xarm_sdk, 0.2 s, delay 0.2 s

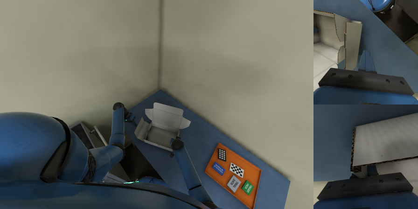R 473 -29 24, 48 -1 -88, 3 100 0, 13. L 480 334 79, -1 -43 -90, 2 90 -43, 0. Base. Camera 101 23 893, 61 19 -77, 30 -95 0
right.set_servo_cartesian([472.7, -28.7, 23.5, 179.7, 28.5, 178.4])
right.set_gripper_position(120)
left.set_servo_cartesian([479.7, 333.7, 79.5, -154.8, 0.0, 178.6])
left.set_gripper_position(0)
base.move(0.0, 0.0, 0.0)

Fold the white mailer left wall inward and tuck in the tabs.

right.set_servo_cartesian([473.0, -31.9, 12.1, 180.0, 30.1, 178.4])
right.set_gripper_position(34)
left.set_servo_cartesian([480.6, 327.2, 78.9, -154.3, 0.2, 178.6])
left.set_gripper_position(136)
base.move(0.0, -0.1, 0.0)
